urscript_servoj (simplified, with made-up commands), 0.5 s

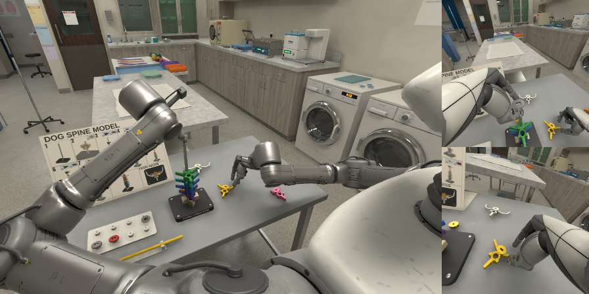R joints 45 37 -58 119 20 -88 101, 626 -62 819, 10 33 -94, 95 -31 0, 11, tips 15 31 134, 16 70 136, 7 47 80, -11 44 71. L joints 57 55 -33 126 59 -81 84, 638 132 1064, 5 -49 -87, -100 -6 -3, 10, tips 15 -31 134, 17 -67 136, 7 -48 76, -11 -45 67. Torso joints 629. Base. Camera 21 287 1394, 77 -37 -51, -43 -90 0
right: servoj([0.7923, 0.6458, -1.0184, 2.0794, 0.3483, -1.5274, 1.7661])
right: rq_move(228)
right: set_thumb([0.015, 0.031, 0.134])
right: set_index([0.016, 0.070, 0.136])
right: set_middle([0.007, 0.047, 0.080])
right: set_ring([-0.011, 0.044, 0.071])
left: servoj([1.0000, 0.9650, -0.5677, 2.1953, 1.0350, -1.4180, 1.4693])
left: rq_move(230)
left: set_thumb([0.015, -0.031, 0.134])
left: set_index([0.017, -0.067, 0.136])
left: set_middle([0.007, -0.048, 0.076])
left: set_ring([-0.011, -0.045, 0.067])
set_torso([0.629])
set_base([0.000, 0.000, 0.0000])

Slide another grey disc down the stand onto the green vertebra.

right: set_thumb([0.016, 0.031, 0.134])
left: servoj([0.9617, 0.9526, -0.5876, 2.2038, 0.9878, -1.3956, 1.4711])
left: rq_move(255)
left: set_thumb([0.016, -0.036, 0.133])
left: set_index([0.017, -0.064, 0.135])
left: set_middle([0.007, -0.047, 0.076])
left: set_ring([-0.011, -0.044, 0.067])
set_base([0.000, 0.000, -0.0003])
